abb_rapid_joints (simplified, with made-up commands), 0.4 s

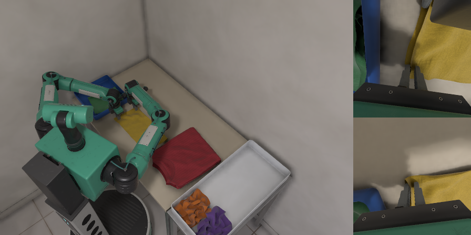R joints 82 -9 -97 58 -93 81 85, 621 162 20, 0 1 -100, -30 -95 -1, 11. L joints 82 49 -99 116 -101 79 -129, 497 213 18, -1 0 -100, -30 -95 0, 11. Torso joints 602. Base. Camera -299 -758 1543, 52 33 -79, 54 -84 0
T_ROB_R: MoveAbsJ [82.4,-8.6,-96.7,58.2,-93.3,80.9,85.1], v10, fine, tool0;
T_ROB_R: g_MoveTo 10.8;
T_ROB_L: MoveAbsJ [82.3,49.4,-98.8,116.4,-100.9,79.3,-129.3], v10, fine, tool0;
T_ROB_L: g_MoveTo 10.9;
Set_torso [601.9];
Set_base [0.0,0.0,0.0];

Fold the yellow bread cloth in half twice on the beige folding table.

T_ROB_R: MoveAbsJ [82.4,-10.9,-96.5,54.9,-93.3,80.8,84.2], v40, fine, tool0;
T_ROB_R: g_MoveTo 15.8;
T_ROB_L: MoveAbsJ [82.6,51.1,-98.6,116.0,-100.3,79.4,-131.5], v40, fine, tool0;
T_ROB_L: g_MoveTo 15.9;
